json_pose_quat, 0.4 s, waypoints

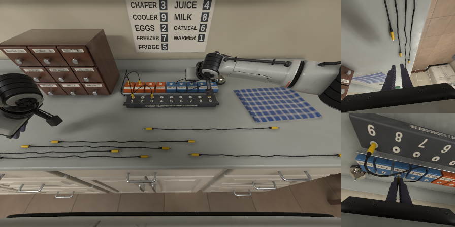R 704 -120 68, 71 6 -70, -9 100 0, 8. L 368 534 85, -1 71 -71, -100 -1 0, 17. Base. Head 0 50. Camera 147 0 449, 64 0 -77, 0 -100 0
{"right": {"position": [0.704, -0.120, 0.068], "rotation": [0.385, -0.042, 0.922, 0.018], "gripper": 0.008}, "left": {"position": [0.368, 0.534, 0.085], "rotation": [0.270, -0.657, 0.649, 0.272], "gripper": 0.017}, "base": [0.000, 0.000, 0.000], "head": [-0.001, 0.873]}

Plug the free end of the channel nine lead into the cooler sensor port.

{"right": {"position": [0.703, -0.120, 0.049], "rotation": [0.383, -0.042, 0.922, 0.017], "gripper": 0.000}, "left": {"position": [0.369, 0.534, 0.085]}}
